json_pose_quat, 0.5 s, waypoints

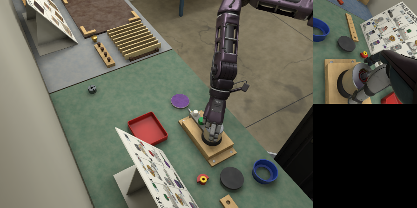R 445 -191 100, -1 0 -100, 71 70 -1, 81, tips 13 -8 104, 20 87 105, 5 86 105, -8 34 55, -18 33 49. Base. Camera 873 152 861, -31 -54 -78, -87 50 0
{"arm": {"position": [0.445, -0.191, 0.100], "rotation": [0.003, -0.387, -0.922, 0.002], "gripper": 0.081, "thumb": [0.013, -0.008, 0.104], "index": [0.020, 0.087, 0.105], "middle": [0.005, 0.086, 0.105], "ring": [-0.008, 0.034, 0.055], "little": [-0.018, 0.033, 0.049]}, "base": [0.000, 0.000, 0.000]}

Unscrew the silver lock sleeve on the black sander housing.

{"arm": {"position": [0.446, -0.190, 0.100], "rotation": [0.002, -0.737, -0.676, -0.001], "little": [-0.018, 0.033, 0.050]}}
